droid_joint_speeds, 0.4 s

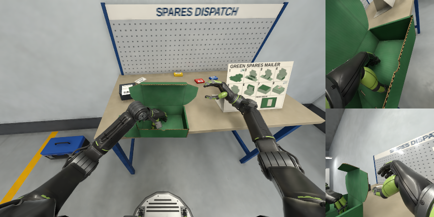R joints 40 34 -14 56 139 -68 -50, 590 -244 178, 9 97 -23, 66 11 74, 45, tips 15 17 124, 21 77 125, 4 77 125, -13 77 122, -28 79 109. L joints 38 19 -43 105 36 -80 9, 481 19 17, 2 -1 -100, -74 67 -2, 81, tips 15 2 124, 21 -94 125, 4 -95 126, -12 -95 122, -27 -95 107. Torso joints 441. Base. Head 0 45. Camera 101 -1 533, 71 0 -71, 0 -100 0

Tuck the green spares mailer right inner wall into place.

[0.01, 0.10, -0.20, 0.05, -0.12, 0.29, 0.69, 0.53, 0.000, 0.000, 0.000, 0.000, 0.000, 0.000, 0.000, 0.000, 0.000, 0.000, 0.000, 0.000, 0.000, 0.000, 0.000, 0.00, 0.00, 0.00, 0.00, 0.00, 0.00, 0.00, 0.31, 0.000, -0.004, 0.000, 0.000, 0.000, 0.000, 0.000, 0.000, 0.000, 0.000, 0.000, 0.000, 0.000, 0.000, 0.000, 0.000, 0.000, 0.000, 0.000, 0.00, 0.00]
